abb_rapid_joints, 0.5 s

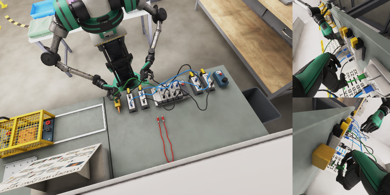R joints 31 54 -75 101 -77 -30 49, 516 -158 97, 97 -17 -17, 17 98 2, 3, tips 18 34 106, 19 57 108, 6 46 63, -10 43 56, -22 42 51. L joints 9 50 -42 108 -42 -1 2, 498 124 129, 97 -4 -24, 4 100 0, 10, tips 18 -29 107, 17 -65 108, 6 -44 74, -10 -40 66, -21 -39 59. Torso joints 369. Base. Camera 1048 -60 992, -45 11 -89, 41 91 -9
T_ROB_R: MoveAbsJ [31.4,54.1,-75.3,100.8,-76.7,-30.3,48.7], vmax, fine, tool0;
T_ROB_R: g_MoveTo 2.6;
T_ROB_R: Set_thumb [18.5,33.8,106.3];
T_ROB_R: Set_index [19.5,57.3,108.5];
T_ROB_R: Set_middle [6.4,45.5,62.5];
T_ROB_R: Set_ring [-10.3,42.7,55.8];
T_ROB_R: Set_little [-21.9,42.0,50.9];
T_ROB_L: MoveAbsJ [9.2,50.0,-42.3,108.2,-41.6,-1.3,2.2], vmax, fine, tool0;
T_ROB_L: g_MoveTo 10.1;
T_ROB_L: Set_thumb [17.7,-29.3,106.6];
T_ROB_L: Set_index [17.5,-65.0,107.8];
T_ROB_L: Set_middle [6.5,-43.7,74.0];
T_ROB_L: Set_ring [-10.1,-40.3,65.6];
T_ROB_L: Set_little [-21.2,-39.1,59.5];
Set_torso [369.4];
Set_base [0.0,0.0,0.0];

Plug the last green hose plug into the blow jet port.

T_ROB_R: MoveAbsJ [30.5,52.7,-75.8,98.3,-83.9,-33.4,53.3], vmax, fine, tool0;
T_ROB_R: g_MoveTo 0.0;
T_ROB_R: Set_thumb [18.8,41.0,103.2];
T_ROB_R: Set_index [20.3,49.5,104.6];
T_ROB_R: Set_ring [-10.6,42.1,56.3];
T_ROB_R: Set_little [-21.4,42.0,50.9];
T_ROB_L: g_MoveTo 9.5;
T_ROB_L: Set_thumb [17.9,-29.4,106.6];
T_ROB_L: Set_index [17.6,-64.6,107.8];
T_ROB_L: Set_middle [6.5,-43.7,73.5];
T_ROB_L: Set_ring [-10.1,-40.2,65.5];
T_ROB_L: Set_little [-21.0,-39.1,59.4];
Set_base [-0.1,0.2,0.0];
